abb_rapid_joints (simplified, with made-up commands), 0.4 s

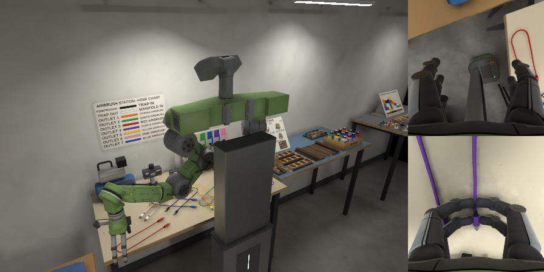R joints 32 -2 53 34 148 103 10, 460 -429 -2, 0 0 -100, -28 96 0, 0, tips 18 -9 131, 18 7 131, -18 13 130, -18 -13 130. L joints 102 -43 89 70 67 -156 126, 12 512 194, 0 0 -100, 95 -31 0, 126, tips 18 74 147, 18 -74 147, -18 -74 147, -18 74 147. Torso joints 834. Base. Camera -811 554 982, 82 -43 -39, -48 -88 -3
T_ROB_R: MoveAbsJ [31.5,-2.5,52.9,34.5,148.2,102.7,10.1], v10, fine, tool0;
T_ROB_R: g_MoveTo 0.0;
T_ROB_R: Set_thumb [18.4,-9.1,131.1];
T_ROB_R: Set_index [18.4,6.7,131.2];
T_ROB_R: Set_middle [-18.4,12.8,130.0];
T_ROB_R: Set_ring [-18.4,-13.3,130.0];
T_ROB_L: MoveAbsJ [102.5,-43.1,88.7,70.2,66.9,-155.7,126.3], v10, fine, tool0;
T_ROB_L: g_MoveTo 126.1;
T_ROB_L: Set_thumb [18.4,74.0,146.6];
T_ROB_L: Set_index [18.4,-74.1,146.5];
T_ROB_L: Set_middle [-18.4,-74.1,146.5];
T_ROB_L: Set_ring [-18.4,74.1,146.5];
Set_torso [833.8];
Set_base [0.0,0.0,0.0];

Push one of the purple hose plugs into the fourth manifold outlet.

T_ROB_R: MoveAbsJ [31.6,-4.2,56.1,35.5,146.7,106.0,8.4], v50, fine, tool0;
T_ROB_R: Set_thumb [18.5,7.7,118.4];
T_ROB_R: Set_index [18.4,-18.9,110.2];
T_ROB_R: Set_middle [-18.4,-11.5,113.0];
T_ROB_R: Set_ring [-18.4,11.5,113.0];
T_ROB_L: MoveAbsJ [102.5,-43.0,88.7,70.1,66.9,-155.7,126.3], v10, fine, tool0;
Set_base [-0.1,-0.1,0.0];
